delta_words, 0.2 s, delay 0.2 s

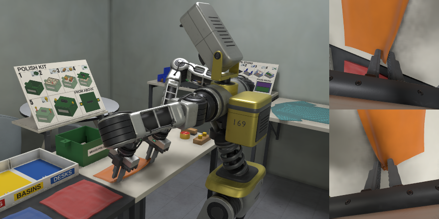R -38 585 1266, -27 95 18, -78 -32 54, 16. L -157 585 1088, -27 94 18, 78 33 -53, 15. Base. Camera 610, 1 27 96, 100 -4 0

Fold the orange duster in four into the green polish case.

R right 8 up 6 near 4 tipnear 4 tipright 7 open 10 L right 9 up 5 near 5 tipnear 4 tipright 7 open 11
